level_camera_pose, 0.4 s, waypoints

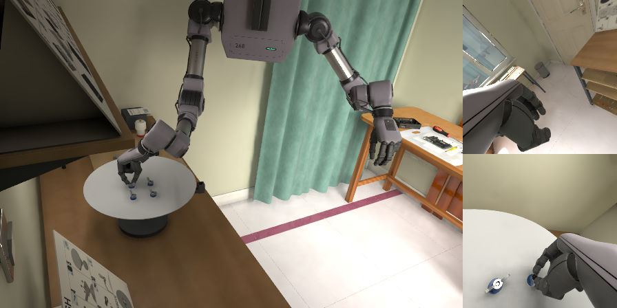R -280 698 970, 0 100 -1, -95 0 31, 0, tips 10 39 123, 21 56 125, 5 44 67, -12 42 60, -27 39 54. L 529 550 988, 0 100 0, -15 0 99, 23, tips 15 -28 124, 22 -66 125, 5 -65 125, -11 -40 66, -27 -38 60. Base. Camera 857, 4 50 86, 100 -9 0
R430675493500600499405500531000t500500500i500500500m500500500r500500500l500500500 L632637497500600500485500599023t500500500i500500500m500500500r500500500l500500500 B500500500

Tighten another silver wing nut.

R430672493500600500401500489005t505493501i501506500m500500507r500499505l500498505
